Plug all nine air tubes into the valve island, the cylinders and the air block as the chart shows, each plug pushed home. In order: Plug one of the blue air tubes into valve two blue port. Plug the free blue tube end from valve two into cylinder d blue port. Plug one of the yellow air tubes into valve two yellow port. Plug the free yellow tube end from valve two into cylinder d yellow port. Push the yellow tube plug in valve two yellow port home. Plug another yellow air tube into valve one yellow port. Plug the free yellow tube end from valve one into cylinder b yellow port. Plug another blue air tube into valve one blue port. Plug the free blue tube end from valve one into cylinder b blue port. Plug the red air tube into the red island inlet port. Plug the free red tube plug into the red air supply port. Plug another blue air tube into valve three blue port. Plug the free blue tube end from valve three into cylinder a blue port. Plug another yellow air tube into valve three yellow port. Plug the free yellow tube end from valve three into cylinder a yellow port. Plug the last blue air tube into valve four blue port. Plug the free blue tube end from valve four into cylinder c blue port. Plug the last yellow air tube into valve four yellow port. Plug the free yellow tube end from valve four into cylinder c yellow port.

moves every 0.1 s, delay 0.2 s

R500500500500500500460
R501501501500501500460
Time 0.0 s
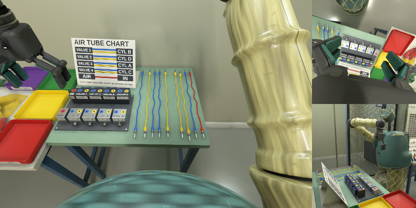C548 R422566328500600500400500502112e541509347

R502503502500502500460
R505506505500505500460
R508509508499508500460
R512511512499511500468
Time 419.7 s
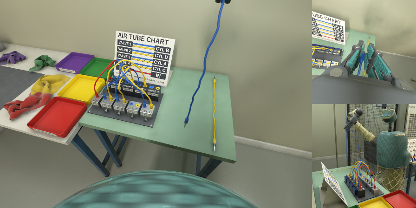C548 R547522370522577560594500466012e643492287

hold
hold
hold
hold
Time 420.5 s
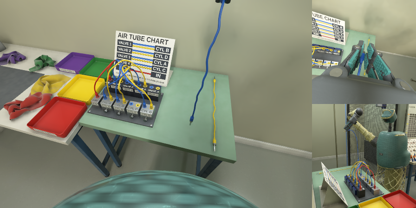C548 R547522370522577560594500466012e643492287

hold
hold
hold
hold
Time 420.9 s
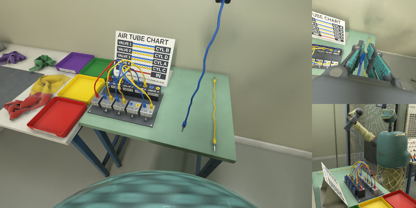C548 R547522370522577560594500466012e643492287

hold
hold
R500501503
R502502507
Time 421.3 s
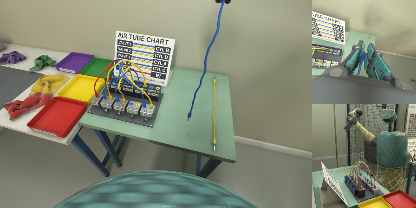C548 R547522370522577560594500466012e643492287

R506503514499501500500
R509504520499502500500
R511506525499502500500
R511507528499502500500
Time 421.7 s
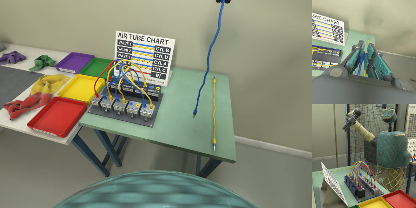C548 R549523375522577559594500465012e643493288

R508511527499503501500
R504516525498503501500
R499521521498504501500e494506517
R496524516497505501500
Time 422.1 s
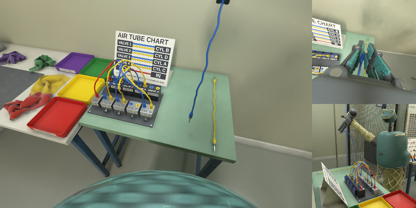C548 R553527387524579556592500461012e642495292

R493526512496505502500
R489526511496504502500
R488527511496504502500
R488527510495505503500
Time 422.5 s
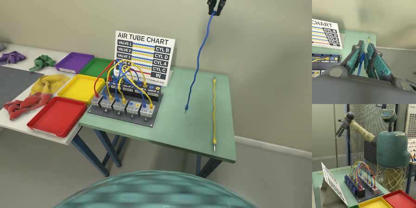C548 R551538394526582550589500455012e639497300

R488527509495506503500
R488527508495506504500
R487527507494506504500e489509520
R487526507494506504500
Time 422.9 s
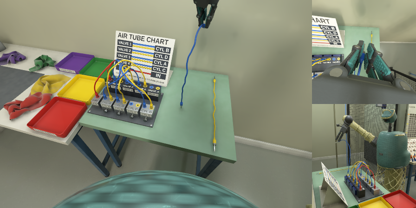C548 R546550398526587542585500448012e633498308

R487526508493507505500
R486525507492508506500
R485524507492509507500
R485524507492509507500
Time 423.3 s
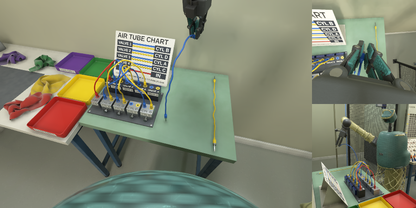C548 R541562401524592530579500439012e628501316

R486524506492509508500
R486523505492509509500
R486522504492510509500e497518516
R486522504492510509500
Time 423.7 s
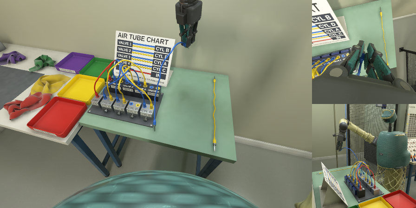C548 R534573404516597516570500429012e623506324

R487524504493509510500
R487524504493509510500
R487522503493509511500
R488521501494509511500
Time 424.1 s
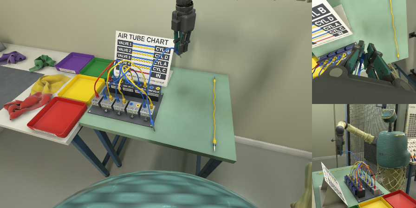C548 R528583406504600503559500419012e621514331

R490520500494509511500
R490520500494509512500
R489520500494509512500
R488521498495509512500
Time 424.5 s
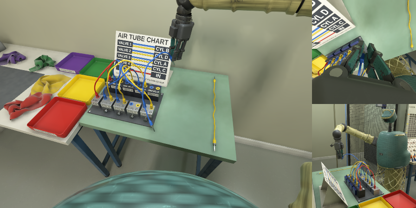C548 R523592407488599493547500412012e623522335

R487522497495509512500
R486522496496509512500e513527502
R484522496496508513500
R482521496497508513500
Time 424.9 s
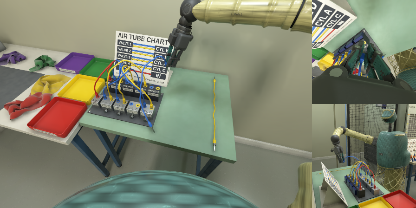C548 R518602406469594488535500406012e627532336

R480520494497507512500
R479519492498506511500
R478519493498505509500
R478519495499504507500
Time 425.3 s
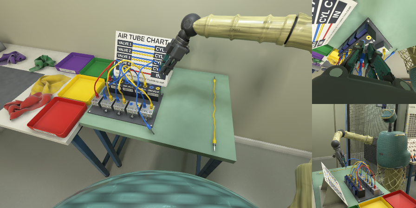C548 R510611404452587488524500403012e631543337

R480518497500503504500
R484516497500502502500
R491512498
R497508499
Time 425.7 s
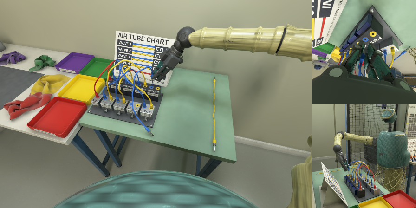C548 R501619402444582490519500402012e630549340

R500504499
hold
hold
hold
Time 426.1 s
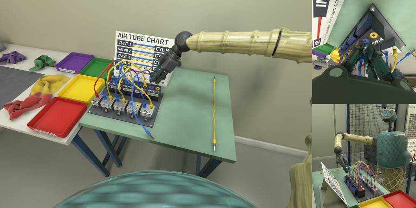C548 R499623402444582490518500402012e629551341

hold
hold
hold
hold
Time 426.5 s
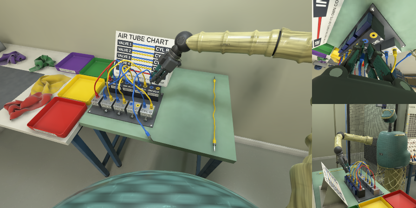C548 R500623402444582490518500402012e629550341

hold
hold
hold
hold
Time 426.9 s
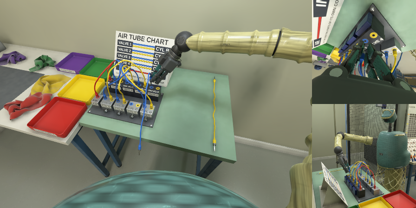C548 R500623402444582490518500402012e629551341

hold
hold
hold
hold
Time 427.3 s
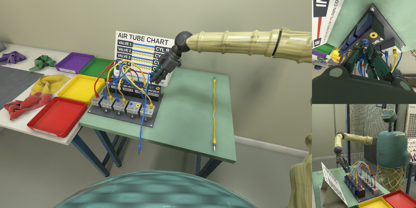C548 R500623402444582490518500402012e629550341

hold
hold
hold
hold
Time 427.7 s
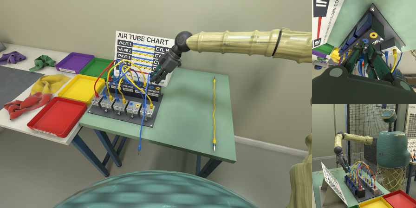C548 R500623402444582490518500402012e629551341

hold
R500501500
R500503500499501501500
R501505501
R501505501
R500504500
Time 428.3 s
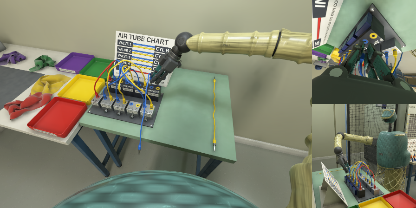C548 R500624402443582490517500402012e629551341

R500504500
R500504500
R500504500
R499504500
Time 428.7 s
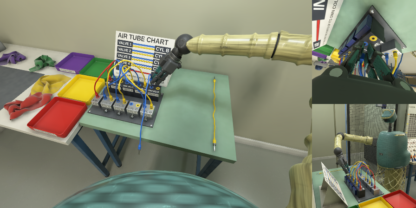C548 R500626402443581490517500402012e629552341

R499506500500500500500
R499508501
R500507501
R500506500
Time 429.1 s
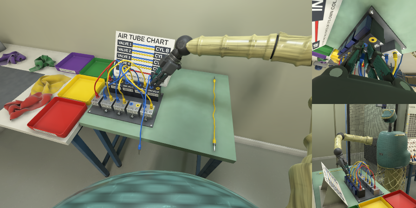C548 R500627402443581489518499402012e629553341

R500506499
hold
hold
hold
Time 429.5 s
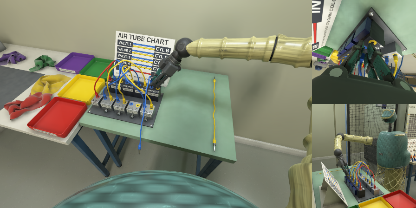C548 R500629402442581490517500402012e629554341

R499501500500500497514
R499500500501500494505
R499499500501500491500
R498498500502500489500
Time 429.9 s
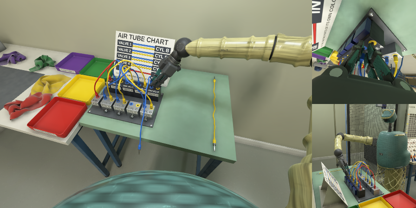C548 R500630402445583490517500402015e629554342

R498497500502500488500e482479506
R499497500502500488500
R499498500502500488500
R498496500502500488500
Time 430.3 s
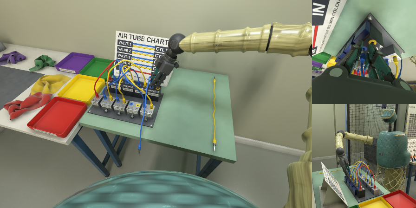C548 R500629402458591492517500401017e622545344

R498497500502500488500
R499497500502500489500
R499498500502500491500
R499499500501500493500
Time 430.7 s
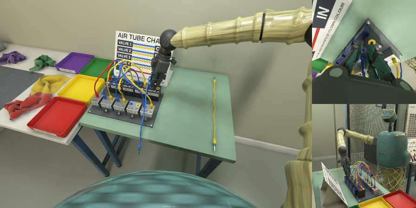C548 R499628402474597495517500401017e613536346

R499499500
hold
hold
hold
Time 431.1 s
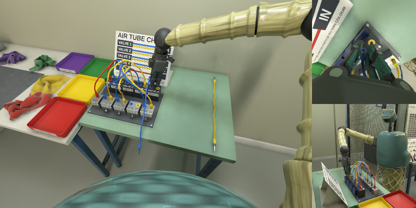C548 R499627402482598496517500401017e607531347

hold
R500501500
R500501500
hold
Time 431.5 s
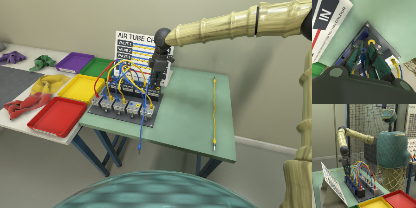C548 R499627402482598496517499401017e607531347

hold
R499500500501500500482
hold
hold
hold
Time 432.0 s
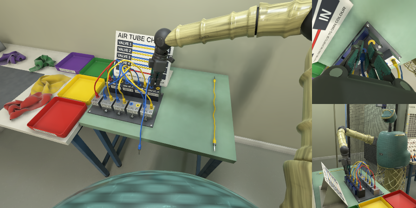C548 R499628402482598497517500402013e607531347

hold
hold
hold
R500500500
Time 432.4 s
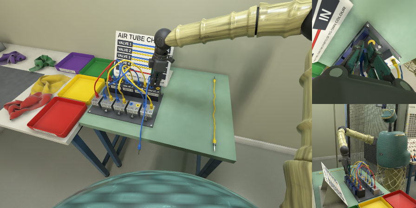C548 R499628402482598497517500402012e607530347

R500501500
R500503500
R501505499500500499500
R501507499
R500508499
R500509499
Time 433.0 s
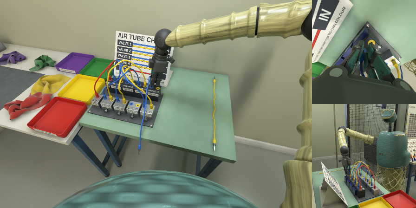C548 R499628402482598497517501402012e608531347

R500510499
R500511499
R501510500
R501509500
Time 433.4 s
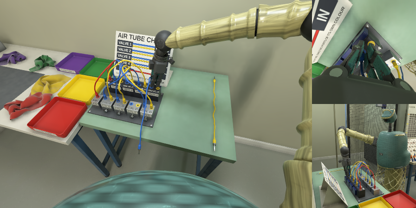C548 R499630402482598498517501401012e608531347

R501509499
hold
hold
R501509499499499498500
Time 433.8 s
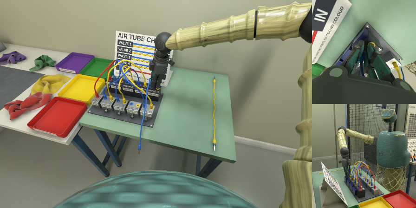C548 R499631402481598498517501401012e608532348

hold
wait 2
R500505499
R500502499
R500499499
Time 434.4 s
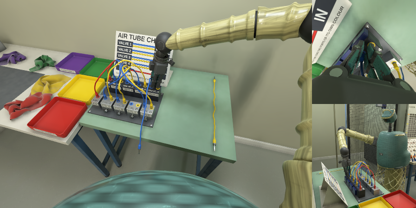C548 R499631402481598497518500402012e608532348

R500496499
R500495499
hold
hold
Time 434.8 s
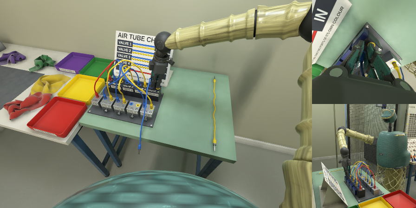C548 R499631401483598497518500402012e607531347

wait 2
R500496499500500500514
R500497499500500500511
hold
R500500499
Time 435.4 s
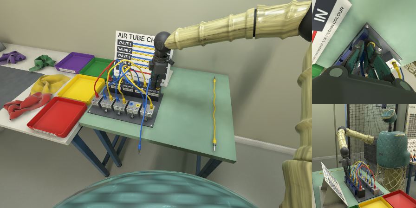C548 R499631401483599497518500402012e607531347

hold
hold
hold
hold
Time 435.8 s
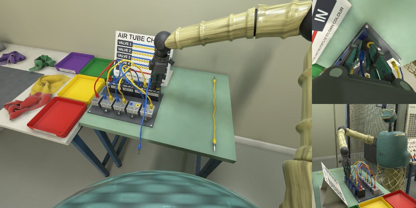C548 R499630401483599497518500402023e607531347

hold
R501496500500500500504
R504491500
R509484500
R514478501500500499500
R520474503501499497500
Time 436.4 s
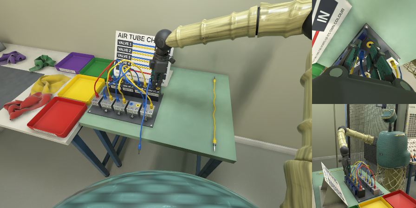C548 R501628401483599497518500402027e608530347

R523474504501497495500
R522478504501491495500
R519483505501485495500
R515488506501483496500
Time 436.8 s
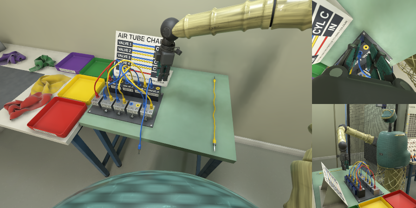C548 R510617403488599498521500402027e612525342

R511490505501482497500e503503500
R508492504501482497500
R507494504501483497500
R506495504501483498500
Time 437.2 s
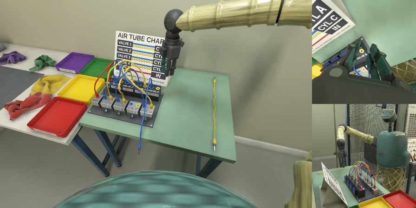C548 R516611405494600497546500411027e615524340

R505496503501482498500
R504496503501482498500
R503497503501482499500
R504497502501483499500
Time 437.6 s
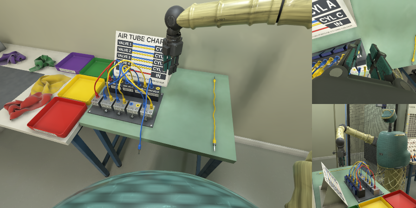C548 R518609406498600497568500427027e615524340

R504497501501483499500
R504497501501482499500
R503498501501482500500
R503498500501482500500e506507499
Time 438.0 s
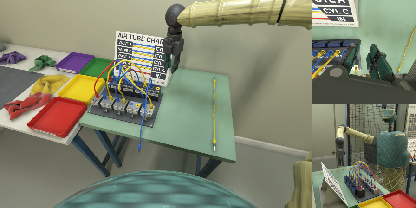C548 R520608407499600498585500448027e616525340

R503499499501482500500
R504499499500482500500
R504499498500483500500
R503500495500483500500
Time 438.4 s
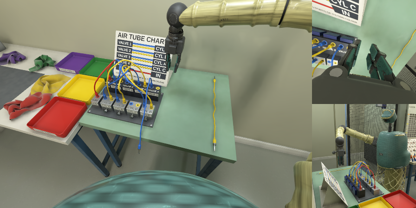C548 R522607407500600500596500473027e618527340

R502501493500482500500
R501501491500482500500
R500501489500482500500
R501500487500483500500
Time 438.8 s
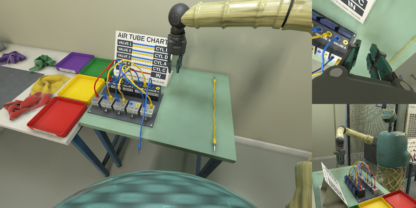C548 R523607405500600500600500500027e621529339

R501501486500483499500
R500501485500482500500
R499502483500482500500
R500501482500483500500e509506497
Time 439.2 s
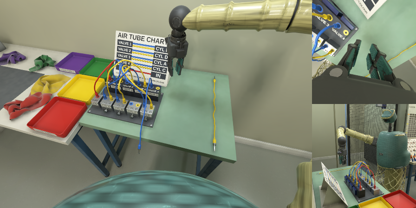C548 R523608400500600500596500527027e624530337

R500501481500482500500
R499502479500482500500
R498503478499482500500
R497503478499482500500
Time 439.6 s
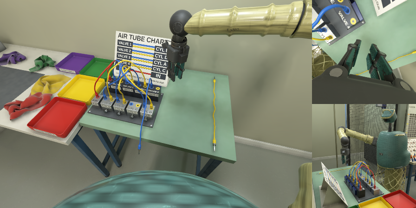C548 R524609391500600500585500552027e628532336

R497503478500483500500
R497502478500483500500
R496501477499482500500
R496503477499482500500
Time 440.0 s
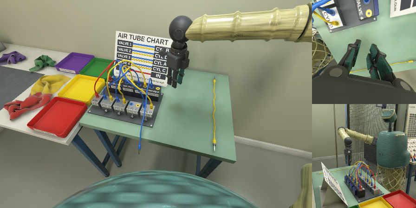C548 R523610382500600501569500573027e631533334

R497504477500482500500e505506498
R497504478500483500500
R495503479499483500500
R494502480499482500500
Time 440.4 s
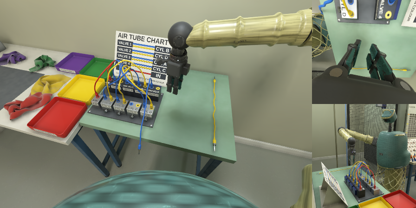C548 R521611372500600501546499589027e633534333

R493502480500482500500
R494503480500482500500
R493504480500482500500
R492505480499482500500e497505504
